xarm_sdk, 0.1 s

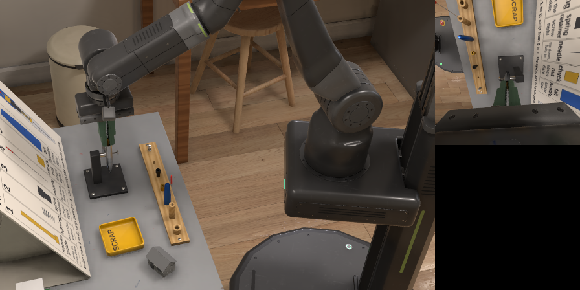R 569 122 931, -1 0 -100, 92 39 0, 4. Camera 308 1238 1991, 2 -73 -69, -100 -7 5
arm.set_servo_cartesian([568.8, 121.8, 930.5, -179.7, -0.2, 112.8])
arm.set_gripper_position(27)

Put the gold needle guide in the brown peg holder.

arm.set_servo_cartesian([569.1, 121.8, 936.6, -179.8, -0.2, 112.8])
arm.set_gripper_position(3)
